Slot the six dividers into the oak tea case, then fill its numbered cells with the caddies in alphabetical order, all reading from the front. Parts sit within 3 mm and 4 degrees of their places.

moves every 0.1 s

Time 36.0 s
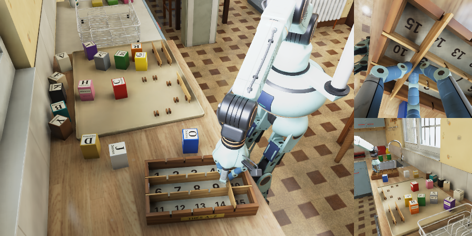C543 R533677377501600499401501490000t500491645i504504645m495504644e571578446

R501507500
R501507499500500500500
R501507498
R500506499
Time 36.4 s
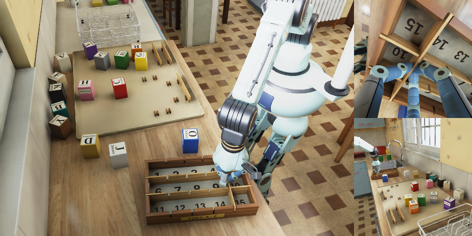C543 R534680377501600500401501490000t500491645i504504645m495504644e571580446

hold
hold
R500499500t500521486i475484477m524485479
R500498500t500508496i489493493m510494494
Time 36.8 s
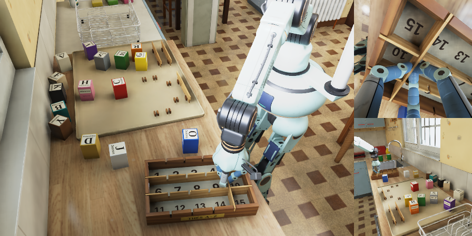C543 R534680377501600499401501490000t500491645i504504645m495505644e571580445

R499498500t500499500i501500500m499500500
R499497500
R499494500t500498499i502501499m498501499
R500490500t500496499i504502499m497502499
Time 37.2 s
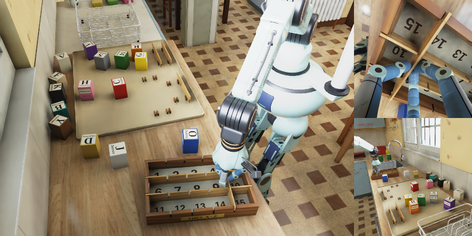C543 R533678377501600499401501490005t500487646i507506646m492506645e571579446

R500487500t500489500i511505500m491505501
R499485502t500489501i511505501m490505502
R497486507t500495501
R495489516
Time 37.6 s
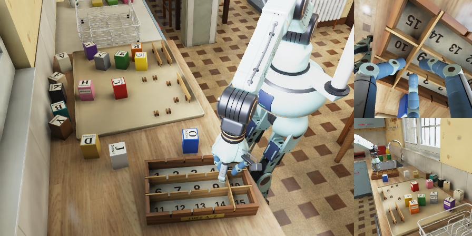C543 R532673379501600499401501490026t500477646i517511646m483511646e572576448

R491493533
R488496549500499500500t500503500i499499500m501499500
R486498559500498500500t500506497i492495496m508494496
R486499562501497500500t500502500i499499500m501499500
